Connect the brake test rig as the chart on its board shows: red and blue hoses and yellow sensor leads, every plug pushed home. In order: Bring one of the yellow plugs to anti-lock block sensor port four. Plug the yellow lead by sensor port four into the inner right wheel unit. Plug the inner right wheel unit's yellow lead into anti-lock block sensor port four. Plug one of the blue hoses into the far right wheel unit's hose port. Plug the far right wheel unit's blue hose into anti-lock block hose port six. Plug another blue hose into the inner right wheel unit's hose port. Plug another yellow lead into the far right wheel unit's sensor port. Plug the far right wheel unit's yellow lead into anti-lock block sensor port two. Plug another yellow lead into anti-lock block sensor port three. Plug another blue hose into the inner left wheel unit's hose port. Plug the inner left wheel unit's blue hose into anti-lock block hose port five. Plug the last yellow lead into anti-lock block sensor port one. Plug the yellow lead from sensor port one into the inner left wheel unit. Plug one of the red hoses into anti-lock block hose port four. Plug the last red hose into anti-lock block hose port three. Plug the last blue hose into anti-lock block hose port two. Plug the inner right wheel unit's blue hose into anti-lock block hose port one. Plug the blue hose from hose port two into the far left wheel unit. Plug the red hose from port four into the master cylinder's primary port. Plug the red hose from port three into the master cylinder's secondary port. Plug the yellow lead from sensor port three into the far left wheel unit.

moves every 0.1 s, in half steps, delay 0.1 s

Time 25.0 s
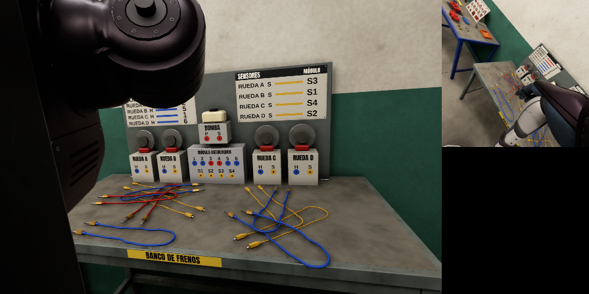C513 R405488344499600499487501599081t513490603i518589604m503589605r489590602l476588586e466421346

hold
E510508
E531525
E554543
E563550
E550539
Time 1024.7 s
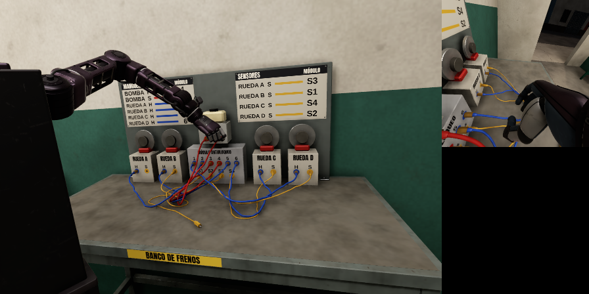C513 R494547482521587544576514437014t514521590i515558591m505536562r492534556l482533550e410471483

R494518452500532500500
R492520455498534500500
R492522455496534500500
R492526456496534500500
R494528456496534500500
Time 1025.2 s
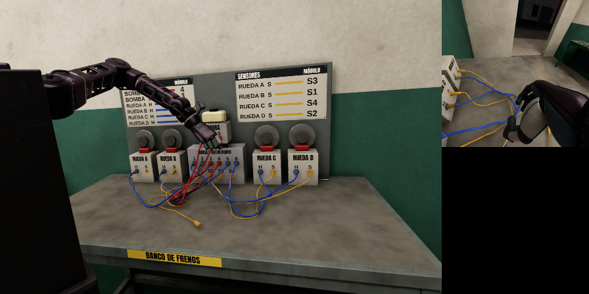C513 R493552470532588536555513418014t514521590i515558591m505536562r492534556l482533550e408478485

R492532456496534500500
R492532456498534500500
R490534457498534500500
R490536457496532502500
R490536459496532502500
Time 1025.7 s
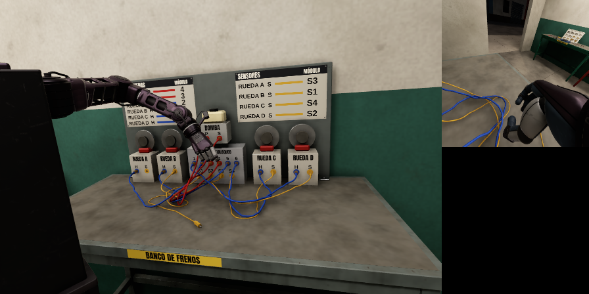C513 R492560460541588523529511405014t514521590i515558591m505536562r492534556l482533550e407493487

R489534463498532500500
R489534465496534500500e514538495
R487534465496534500500e517538492
R487530465496534500500
R483528467496532502500
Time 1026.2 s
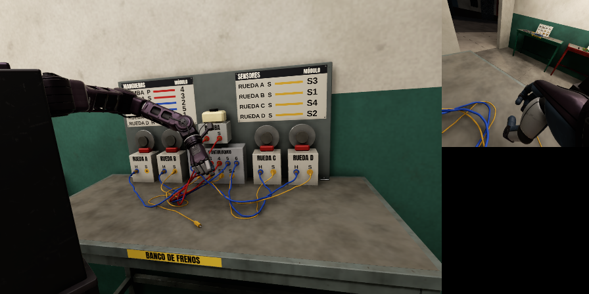C513 R490569450545589507500508400014t514521590i515558591m505536562r492534556l482533550e410503486

R479528468496532502500
R479528468496532502500
R477530468496534500500
R477530470496534500500
R478530474496532502500
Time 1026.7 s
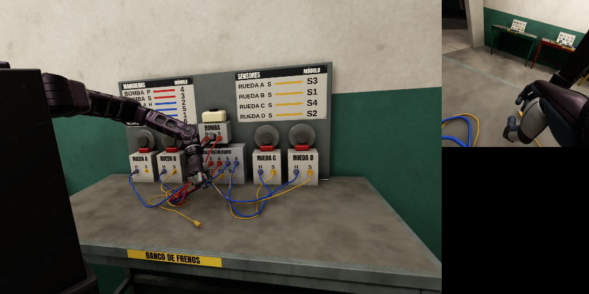C513 R485577442544590491471504404014t514521590i515558591m505536562r492534556l482533550e413511484

R478530478496532502500
R478530482496532502500e527516488
R479532484496532500500e529516487
R477536488498532500500
R475538490498534498500
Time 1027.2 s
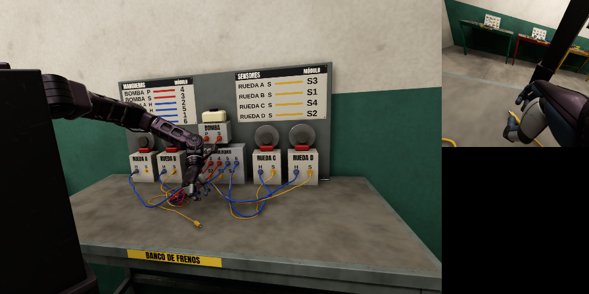C513 R481584437538590478448501415014t514521590i515558591m505536562r492534556l482533550e418516481

R471536492500534498500
R469536495500532498500e500546482
R472532496500526500500e488562479
R478526496500520500500e486560479
R486514497e495532486
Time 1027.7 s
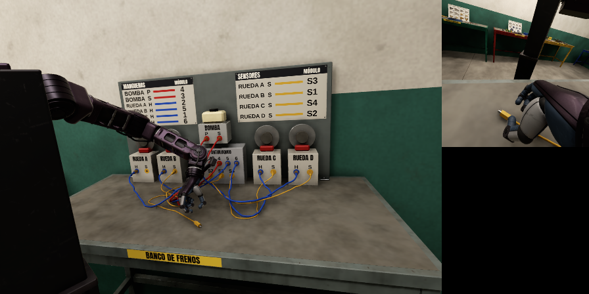C513 R474594435531589465425500434014t514521590i515558591m505536562r492534556l482533550e420526477

R494504499500504500500
hold
hold
R498500498502500498500
R500500498502500496500
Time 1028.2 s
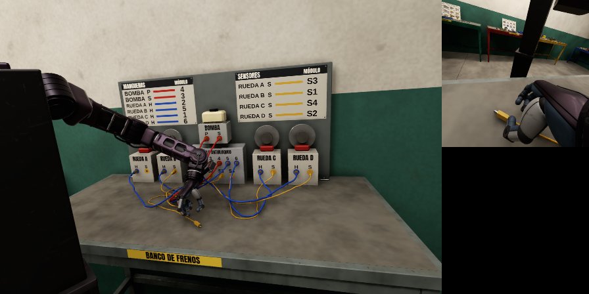C513 R472596434529589464422500438014t514521590i515558591m505536562r492534556l482533550e419530476

R500502496503502494500
R501502494503502494500
R502500496503502494500
R500500496503500494500
hold
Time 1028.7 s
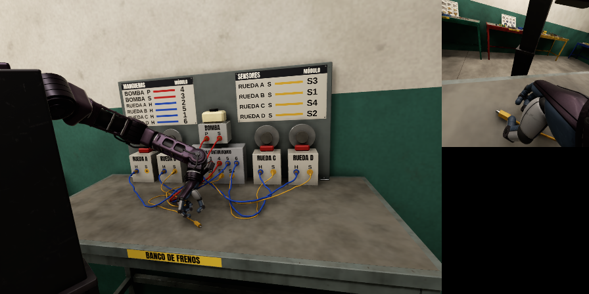C513 R473597434533588466421505439014t514521590i515558591m505536562r492534556l482533550e418530476

hold
hold
R498504500
R498516500e504518498
R498528498e504532500
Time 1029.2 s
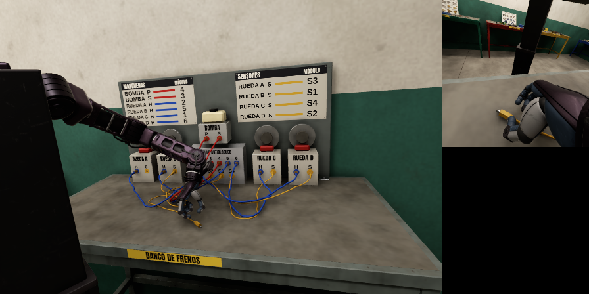C513 R473598434534588467421507439014t514521590i515558591m505536562r492534556l482533550e418530476

R498532498e502536500
R498522500e502526500
hold
hold
R498498498
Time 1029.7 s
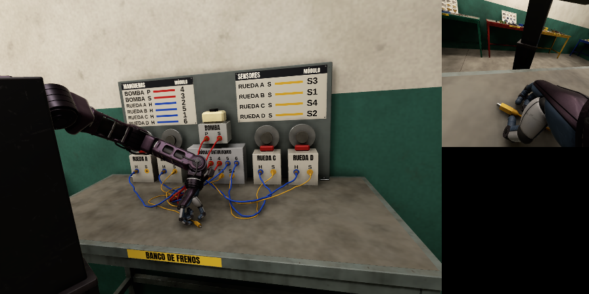C513 R473603434534588467421507439014t514521590i515558591m505536562r492534556l482533550e418536476

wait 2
R500500500
R502502500
R502506500
R500506500
R498506500e499514494
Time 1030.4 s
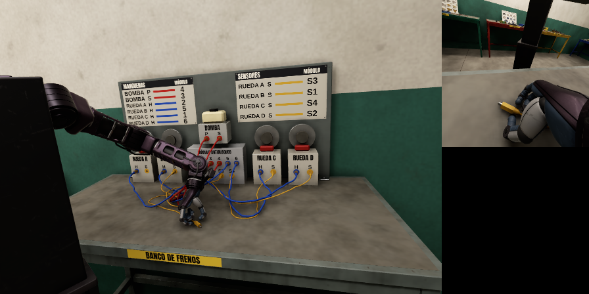C513 R474604434534588466421507439014t514521590i515558591m505536562r492534556l482533550e418536476

R496504498e497514494
R498504498e499512494
Re502508496
R498504500
hold
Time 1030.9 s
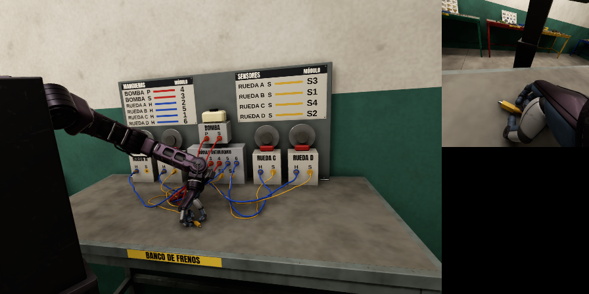C513 R474605434534588466421507439014t514521590i515558591m505536562r492534556l482533550e418539475

R498498500i499500501
hold
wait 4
Rt500505500i500495500
hold
hold
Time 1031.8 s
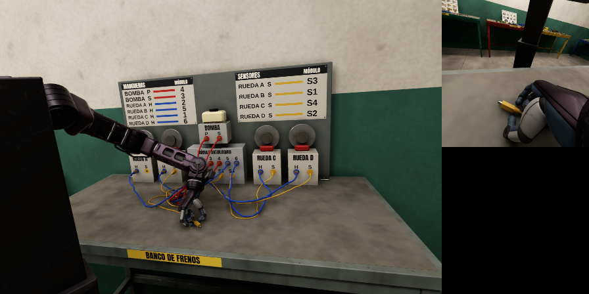C513 R474605434534588467421507439013t514522590i514557592m505536562r492534556l482533550e418539475

R498500500i500495500
Rt500501500i500495500
Rt500501500
Rt500502500i500495500
Rt500503500i500495500
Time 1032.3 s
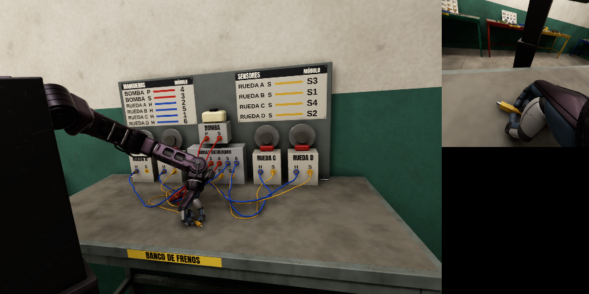C513 R473605434534588467421507439004t514526590i515550592m505536562r492534556l482533550e418539475

Rt500503500i500495500
R498500498t500501499i500498499
Rt501506497i501494496m500500498r500500498l500500498
Rt501511494i502490493m500500497
Rt502509495i502492495r500500497l501500498
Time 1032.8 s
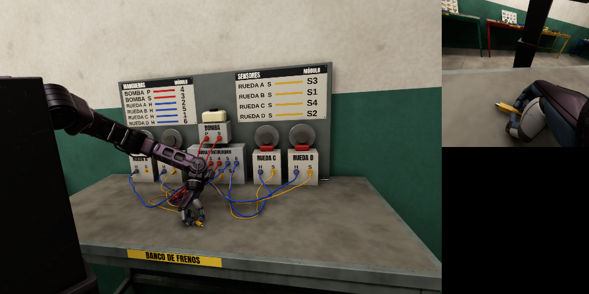C513 R473605434534588467421507439002t514527591i515547592m505536562r492534555l482533550e418539475

R498500500t501505498i500496498m500500497l501501498
Rm500500497r500500498
R498502498r500500498l500500498
Rt501505497m500500497r500500498l500500498
Rt501506497r500500498
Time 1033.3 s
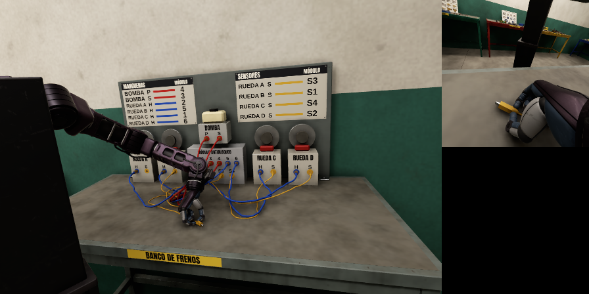C513 R474605434534588467421507439001t514528590i516546591m505536557r492534552l483534547e418539475

Rt501507496i501495497m500500498r500500498l500500498
Rt501508496i501494497m500500498r500500498
Rt501510495i501493496m500501498r500501498l500501498
Rt502511495i502492496
Rt502512494i502491495r500501499
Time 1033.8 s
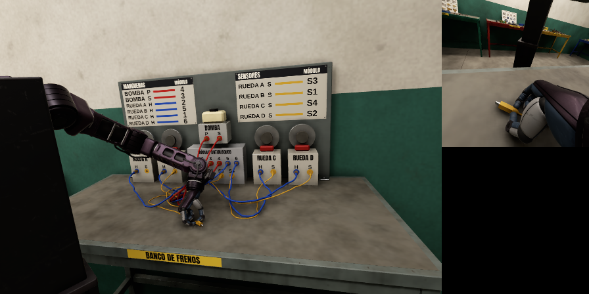C513 R473605434534588466421507439001t514528590i516546591m505537553r492534548l482534544e418539475

Rl500501499
Ri500490494r499501499
Rt502513493i502489494
hold
hold
R496486502500498500500
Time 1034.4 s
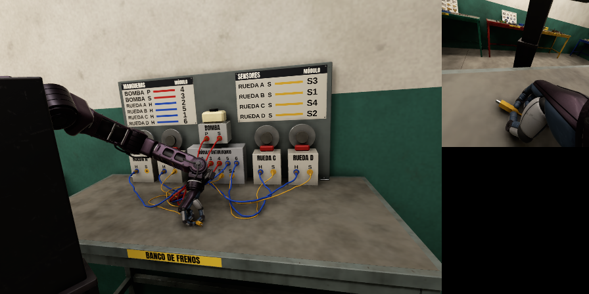C513 R474605434534588467421507439001t515528590i516546591m505537553r491536547l482535542e418539475

R492472505502494498500
R490458505502488498500t502511495i502491496e476470524
R488454505502482496500t501507497i501495498m500501499r500501499e470468527
R487462509504476496500t501506497i501496498
R485472513506474496500t501507497i501495498
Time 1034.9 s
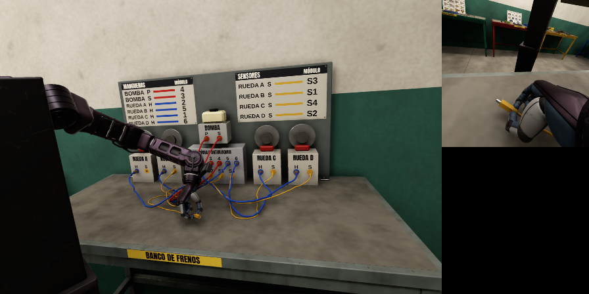C513 R472598435538588471426509433001t515528590i516546592m505538553r491536547l482535542e413534479

R485478517506474496500t501506497
R484480519506472496500
R482484522506472496500t500506497
R480484526506472496500
R478486528506472496500
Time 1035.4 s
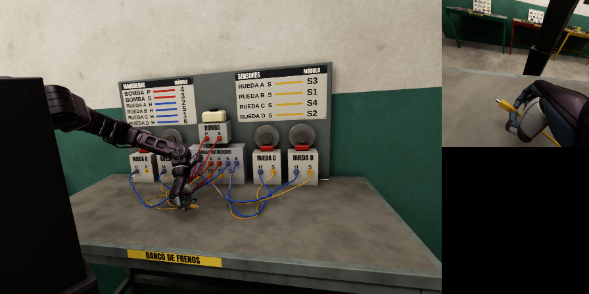C513 R469593440546587485445516418001t515529590i516546592m505538552r491536547l482535542e400530483

R478488528506472496500
R476490530506472497500
R475492532506472497500
R474494530506472496500e452482502
R474496528508472495500e456482500
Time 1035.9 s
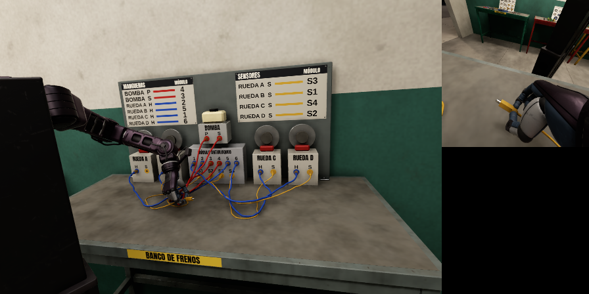C513 R463590448550586502467521408001t515529590i516546592m505538552r491536547l482535542e387527484

R474496528508472497500
R476496528506472499500
R474496530506472501500
R470498531506472501500
R468498531506472501500
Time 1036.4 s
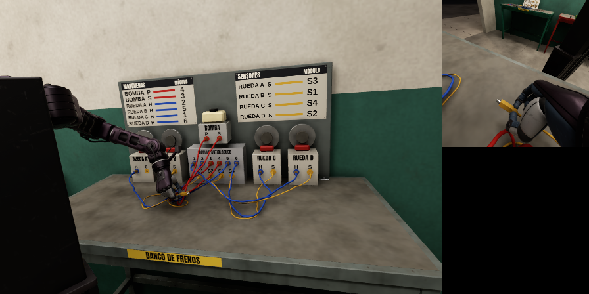C513 R457589456549585519490527404001t515529590i516546592m505538552r491536547l482535542e376523484

R468498531506472499500
R468496531506472499500
R467496531506472499500
R465496533506472501500
R463498533508472501500e463486487
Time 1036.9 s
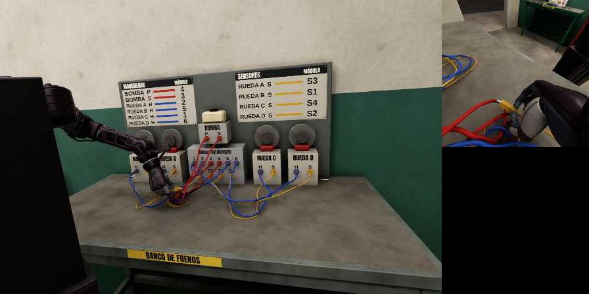C513 R449588465542584535514532406001t515529590i516546592m505538552r491536547l482535542e365521481

R463498533508472501500e465486487
R465498533506474499500t500505498i501494496
R472498526504478500500
R478498520504484500500
R487498511502490502500
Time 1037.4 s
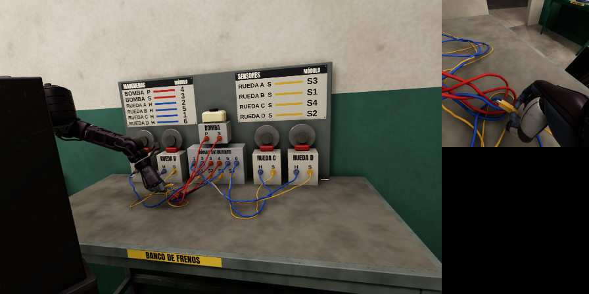C513 R441588473532582548535537414001t515528590i516546592m505538552r491536547l482535542e356519477

hold
hold
hold
hold
R490500503502496500500
R481500508502490500500
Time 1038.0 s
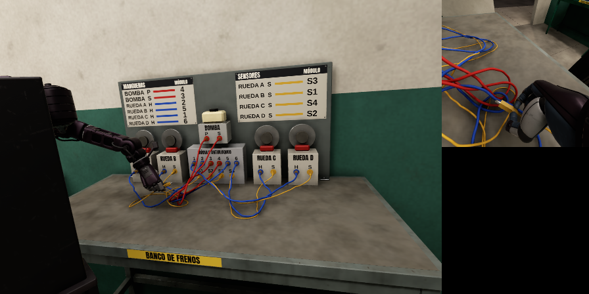C513 R439588475529582550538538415001t514528591i516546591m505538552r491536547l482535542e354519476

R467500517502486500500
R460500523502482502500
R458500528502478502500
R458498528502478502500
R458498530502478502500e475486484
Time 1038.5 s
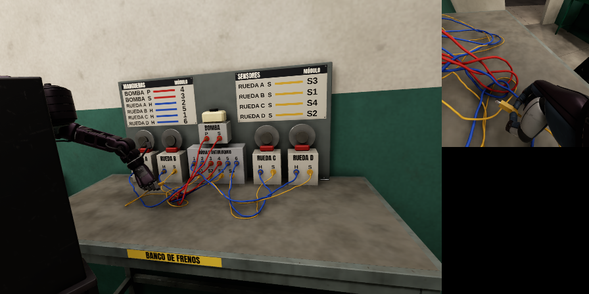C513 R431588480522581554548539422001t514528591i516546591m505538552r491536547l482535542e348519472

R458498530502478502500e481474492
R463500531504478502500e488470497
R463500533504478502500e494468501
R463502533502478502500e494470501
R465500533502478502500e496474500
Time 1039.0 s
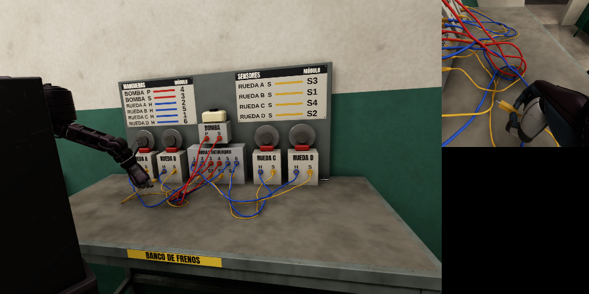C513 R421588488510580559562542433001t514528591i516546591m505538552r491536547l482535542e343513469

R467500533502478502500e498474502
R469500535502478502500e502478504
R471502537502478502500e504480506
R471500539502478502500e507478507
R471500537502480502500e504488504
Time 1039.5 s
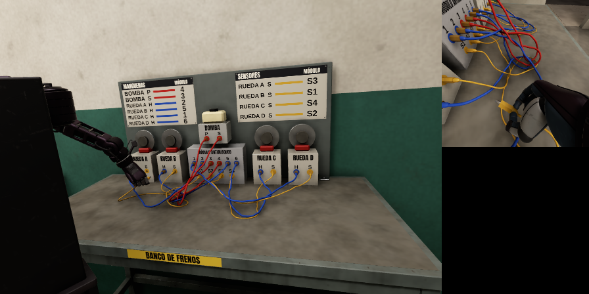C513 R413589498497579561573543447001t514528591i516546591m505538552r491536547l482535542e343506470

R473502536502482502500t501506497i501495498e500498500
R473502538502482500500e500498500
R472502543500480500500e502498502
R474504546500480502500e506500505
R478506544502482502500
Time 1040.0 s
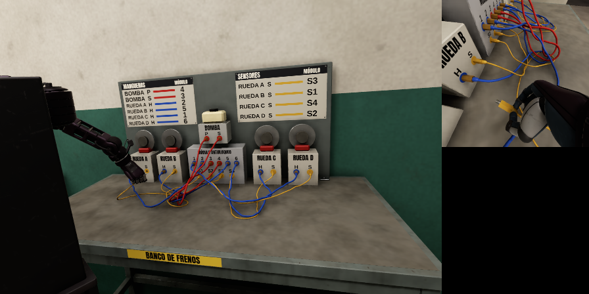C513 R405589508486579560581544461001t515528590i516546592m505538552r491536547l482535542e343504470

R480506546502482502500
R482506544502482500500
R485504539500484500500
R488502529500488500500
hold
